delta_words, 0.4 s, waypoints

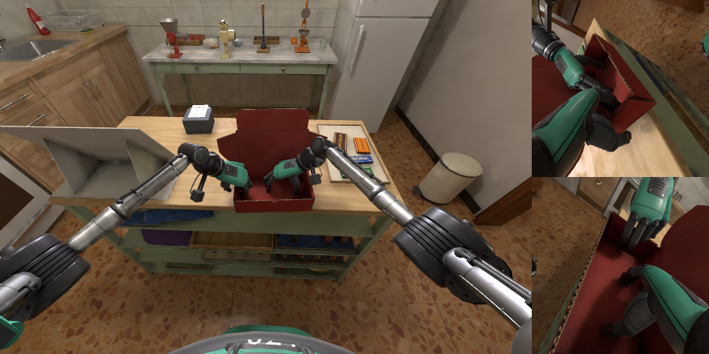R 57 559 453, 0 100 0, -98 0 19, 80, tips 16 -1 124, 23 96 126, 6 93 124, -10 41 65, -21 39 59. L -102 533 435, -13 94 30, -99 -12 -4, 26, tips 15 -26 125, 24 -67 126, 6 -67 125, -10 -40 65, -21 -39 60. Base. Head 2 45. Camera 1395, 0 73 68, 100 0 0

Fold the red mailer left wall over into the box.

R right 4 down 16 near 3 tipnear 1 tipright 1 close 3t500502501i500497500m500500501r500500500l500500500 L left 3 up 5 near 3 tipnear 17 ccw 2 tipright 15 open 1t500500500i500499500m500500500r500500502l500500500 B500500500 E499500
